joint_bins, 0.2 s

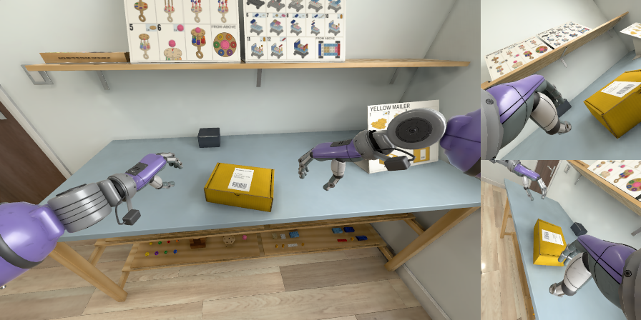R joints 145 67 -117 109 107 -41 -14, 524 -207 175, 6 7 -100, 66 75 9, 51, tips 15 14 125, 21 80 126, 4 80 126, -12 80 121. L joints 64 70 -46 122 9 -27 64, 571 204 152, 60 -23 -77, -72 27 -64, 41, tips 15 -19 125, 21 -75 125, 4 -75 125, -12 -75 121. Torso joints 362. Base. Head 0 36. Camera 194 0 478, 81 0 -58, 0 -100 0

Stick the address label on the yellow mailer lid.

done
